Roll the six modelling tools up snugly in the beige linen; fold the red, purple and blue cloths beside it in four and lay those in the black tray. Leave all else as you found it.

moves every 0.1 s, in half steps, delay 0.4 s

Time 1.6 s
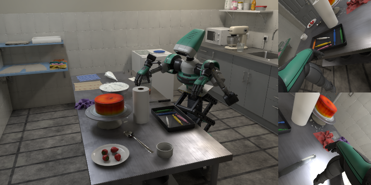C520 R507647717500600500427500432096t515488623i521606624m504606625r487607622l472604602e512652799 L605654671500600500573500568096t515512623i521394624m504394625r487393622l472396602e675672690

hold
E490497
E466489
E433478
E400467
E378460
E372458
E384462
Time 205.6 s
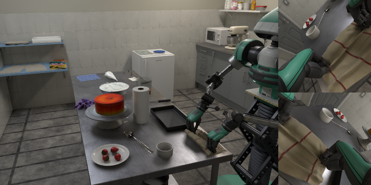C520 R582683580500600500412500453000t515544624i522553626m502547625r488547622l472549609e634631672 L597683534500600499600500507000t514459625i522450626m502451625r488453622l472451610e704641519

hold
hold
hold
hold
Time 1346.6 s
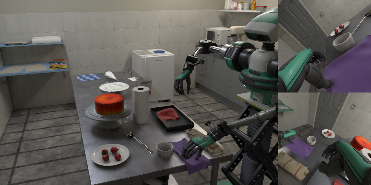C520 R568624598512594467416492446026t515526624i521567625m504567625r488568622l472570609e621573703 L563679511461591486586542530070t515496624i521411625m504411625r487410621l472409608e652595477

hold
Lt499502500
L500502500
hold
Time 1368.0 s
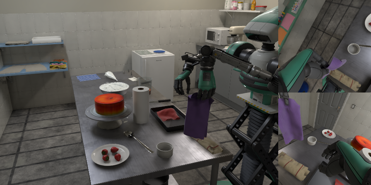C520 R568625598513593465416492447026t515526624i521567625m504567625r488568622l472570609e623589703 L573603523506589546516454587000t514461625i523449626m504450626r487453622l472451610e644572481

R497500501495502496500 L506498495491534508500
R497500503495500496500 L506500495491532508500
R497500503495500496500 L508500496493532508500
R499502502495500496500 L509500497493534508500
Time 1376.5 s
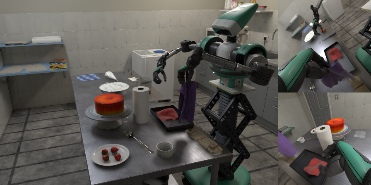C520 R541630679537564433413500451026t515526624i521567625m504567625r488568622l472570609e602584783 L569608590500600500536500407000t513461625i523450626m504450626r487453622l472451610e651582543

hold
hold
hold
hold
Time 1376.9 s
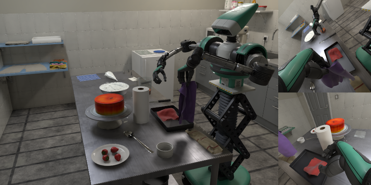C520 R541630679537564433413500451026t515526624i521567625m504567625r488568622l472570609e602584783 L569608590500600500536500407000t513461625i523450626m504450626r487453622l472451610e651582543

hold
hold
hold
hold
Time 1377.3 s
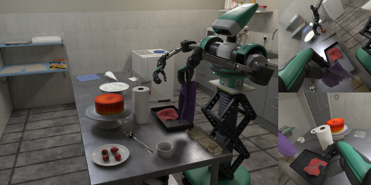C520 R541630679537564433413500451026t515526624i521567625m504567625r488568622l472570609e602584783 L569608590500600500536500407000t513461625i523450626m504450626r487453622l472451610e651582543

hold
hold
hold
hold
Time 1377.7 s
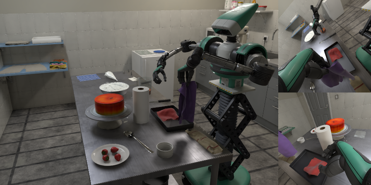C520 R541630679537564433413500451026t515526624i521567625m504567625r488568622l472570609e602584783 L569608590500600500536500407000t513461625i523450626m504450626r487453622l472451610e651582543

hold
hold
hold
L499502502
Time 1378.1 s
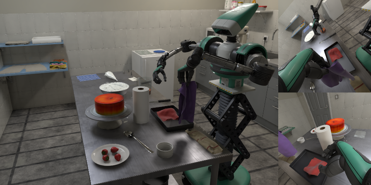C520 R541630679537564433413500451026t515526624i521567625m504567625r488568622l472570609e602584783 L569608590500600500536500407000t513461625i523450626m504450626r487453622l472451610e651582543

L498506506
R499498502 L498512512
L496518518500502500500
R499498504 L493522521
R499498504 L492526523500502500500
R499498504 L493528521500502500500
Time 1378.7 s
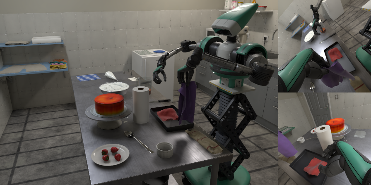C520 R541630680537564433413500451026t515526624i521567625m504567625r488568622l472570609e602584783 L569610592500600500536500407000t513461625i523450626m504450626r487453622l472451610e651582543

R501498504 L493528521500502500500
L495526520500502500500
R499498502 L497524516
L496522511
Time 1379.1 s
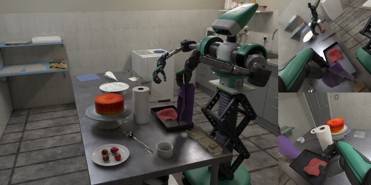C520 R541630680537564433413500451026t515526624i521567625m504567625r488568622l472570609e602584783 L567615596500600500534500406000t513461625i523450626m504450626r487453622l472451610e649584544

L497522508
L498522506
R500498500 L499520504
L499520502
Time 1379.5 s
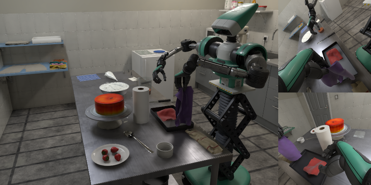C520 R541629681537564433413500451026t515526624i521567625m504567625r488568622l472570609e603583783 L566620599500600500533500406000t513461625i523450626m504450626r487453622l472451610e647586545

L499520502
R499500502 L499518504
R499500504502500501500 L498516506
R497498508 L497514509
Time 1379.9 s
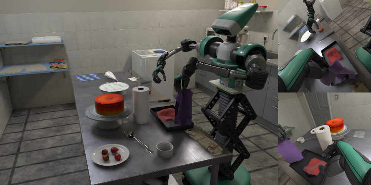C520 R541629681537564433413500451026t515526624i521567625m504567625r488568622l472570609e603583783 L566625600500600500533500406000t513461625i523450626m504450626r487453622l472451610e647588545

R497498508502500501500 L495512513
R497498509502500501500 L495512515
R497496509502500501500 L495514515
R496496511504500501500 L496514518500502500500e490498503
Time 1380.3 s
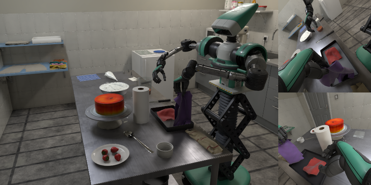C520 R541629682537565434413500451026t515526624i521567625m504567625r488568622l472570609e603583784 L565629602500600500533500406000t513461625i523450626m504450626r487453622l472451610e646589545

R495496513 L495514520502502501500
R495498515501500503500 L493512521
R494498517501500503500 L492512523504500501500
R494498517 L491512525504502501500
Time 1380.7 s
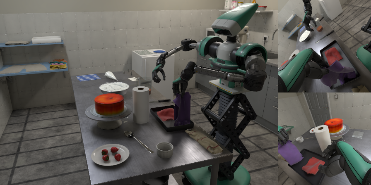C520 R540629684537567435413500451026t515526624i521567625m504567625r488568622l472570609e603581784 L564632605500600500533500405000t513461625i523450626m504450626r487453622l472451610e644590546

R494498517502500501500 L491512525503502503500
R493498519502500501500 L491514525503502503500
R495498521502500501500 L491514526504502501500
R495498520502500501500 L489512526504502501500
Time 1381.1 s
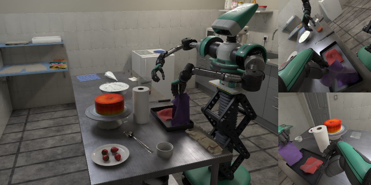C520 R539628687536567435413500451026t515526624i521567625m504567625r488568622l472570609e604579784 L562634609500600502532502405000t513461625i523450626m504450626r487453622l472451610e642591547

R494498517 L491512525504502501500
R495498515502500501500 L492514523504502501500
R496500511 L492516523
R498500506 L490518522
